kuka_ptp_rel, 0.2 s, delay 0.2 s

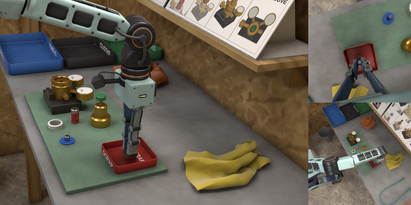R joints 46 59 42 61 -37 73 -8, 603 -284 60, -1 0 -100, 1 100 0, 13. Torso joints 306. Camera 229 -1072 609, 43 79 -44, 89 -45 7

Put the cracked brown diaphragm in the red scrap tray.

PTP_REL {A1 0.04, A2 0.07, A3 -0.07, A4 0.10, A5 -0.02, A6 -0.16, A7 -0.01}
GRIP(8.0)
